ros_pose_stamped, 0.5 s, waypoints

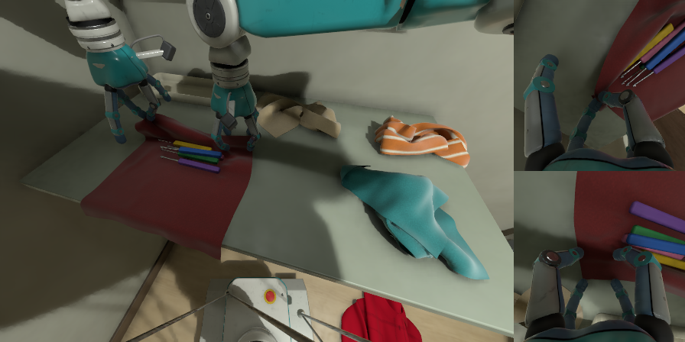R 448 43 794, 0 0 -100, 69 72 0, 59, tips 0 -38 123, 34 0 123, 0 34 123, -35 0 123. L 472 236 837, 0 0 -100, -27 -96 0, 0, tips 0 7 121, 75 0 122, 0 -4 119, -76 0 122. Base. Head 0 52. Camera 152 0 1054, 61 0 -79, 0 -100 0
right_pose: {position: {x: 0.4485, y: 0.0425, z: 0.7944}, orientation: {x: 0.372, y: 0.928, z: 0.000, w: 0.001}}
right_gripper: {position: 0.0586}
right_thumb: {thumb_x: 0.0000, thumb_y: -0.0377, thumb_z: 0.1230}
right_index: {index_x: 0.0343, index_y: 0.0000, index_z: 0.1229}
right_middle: {middle_x: 0.0000, middle_y: 0.0343, middle_z: 0.1229}
right_ring: {ring_x: -0.0347, ring_y: 0.0000, ring_z: 0.1230}
left_pose: {position: {x: 0.4715, y: 0.2365, z: 0.8366}, orientation: {x: -0.991, y: 0.135, z: -0.001, w: 0.001}}
left_gripper: {position: 0.0000}
left_thumb: {thumb_x: 0.0000, thumb_y: 0.0074, thumb_z: 0.1206}
left_index: {index_x: 0.0752, index_y: 0.0000, index_z: 0.1217}
left_middle: {middle_x: 0.0000, middle_y: -0.0040, middle_z: 0.1192}
left_ring: {ring_x: -0.0757, ring_y: 0.0000, ring_z: 0.1218}
base: {forward: 0.0000, left: 0.0000, turn_left: 0.000}
head: {pan: 0.000, tilt: 0.908}

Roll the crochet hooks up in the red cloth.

right_pose: {position: {x: 0.4500, y: 0.0429, z: 0.7797}, orientation: {x: 0.373, y: 0.928, z: 0.001, w: 0.002}}
right_gripper: {position: 0.0589}
right_thumb: {thumb_x: 0.0000, thumb_y: -0.0358, thumb_z: 0.1230}
right_index: {index_x: 0.0362, index_y: 0.0000, index_z: 0.1232}
right_middle: {middle_x: 0.0000, middle_y: 0.0362, middle_z: 0.1232}
right_ring: {ring_x: -0.0366, ring_y: 0.0000, ring_z: 0.1233}
left_pose: {position: {x: 0.4714, y: 0.2365, z: 0.8361}, orientation: {x: -0.991, y: 0.134, z: -0.001, w: 0.001}}
left_thumb: {thumb_x: 0.0000, thumb_y: -0.0138, thumb_z: 0.1033}
left_index: {index_x: 0.0748, index_y: 0.0000, index_z: 0.1218}
left_middle: {middle_x: 0.0000, middle_y: 0.0244, middle_z: 0.0914}
left_ring: {ring_x: -0.0756, ring_y: 0.0000, ring_z: 0.1219}
head: {pan: -0.002, tilt: 0.908}
